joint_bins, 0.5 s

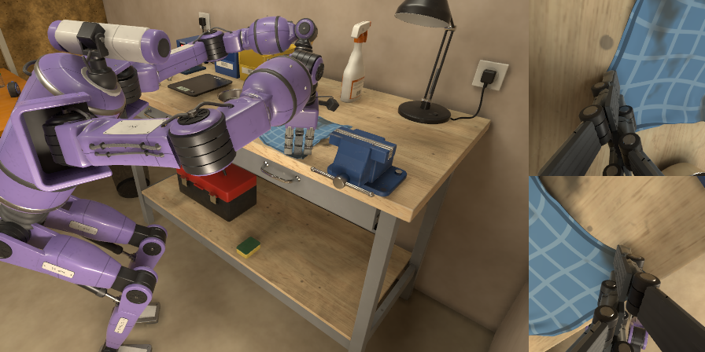R joints 132 65 -76 90 -72 86 64, 660 -60 917, 2 21 -98, -13 -97 -21, 0. L joints 123 74 -69 63 116 -101 0, 698 270 917, -14 -35 -93, -34 -86 38, 0. Torso joints 232. Camera 517 -917 1397, 5 83 -55, 100 -6 0

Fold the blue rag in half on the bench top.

143 119 133 114 132 146 123 38 128 128 128 128 128 128 128 1 128
